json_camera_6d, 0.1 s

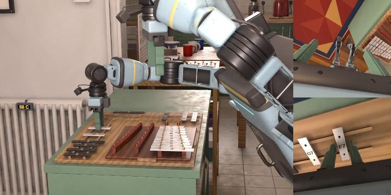R -182 108 1889, 4 97 25, 17 -26 95, 30. L 23 -80 1259, 3 97 25, -15 -24 96, 110. Base. Camera 600, -3 -97 -25
{"right": {"position": [-0.182, 0.108, 1.889], "rotation": [-0.985, -0.008, 0.172, 0.168, -0.257, 0.952], "gripper": 0.030}, "left": {"position": [0.023, -0.080, 1.259], "rotation": [-0.988, 0.067, -0.142, -0.154, -0.243, 0.958], "gripper": 0.110}, "base": [0.000, 0.000, 0.000]}

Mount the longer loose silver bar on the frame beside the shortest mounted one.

{"right": {"position": [-0.182, 0.108, 1.889], "rotation": [-0.985, -0.008, 0.172, 0.168, -0.257, 0.952], "gripper": 0.000}, "left": {"position": [0.023, -0.080, 1.259], "rotation": [-0.988, 0.067, -0.142, -0.154, -0.242, 0.958], "gripper": 0.110}, "base": [0.000, 0.000, 0.000]}
